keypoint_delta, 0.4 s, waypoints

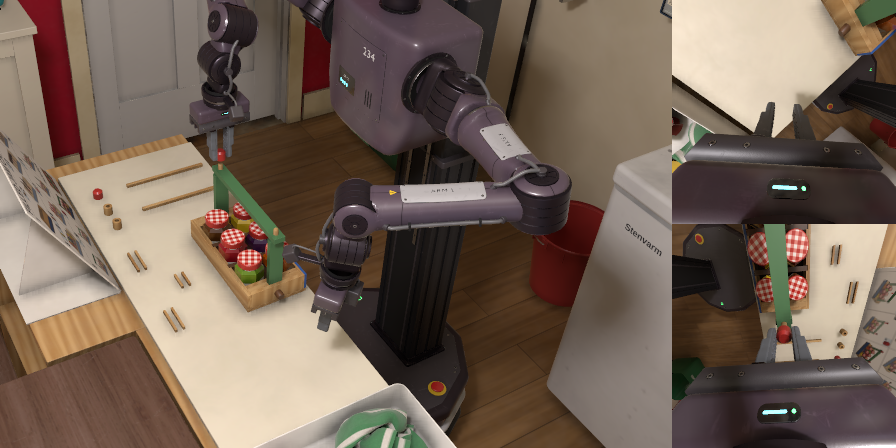R -165 1053 1473, 0 100 0, -85 -1 -53, 21. L 62 1141 1105, -10 98 15, 31 -11 94, 26. Base. Camera 1280, 4 64 77, 100 -7 0

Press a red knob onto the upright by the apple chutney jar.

R501504498481500492516500514 L500500500498501496501500504 B500500500
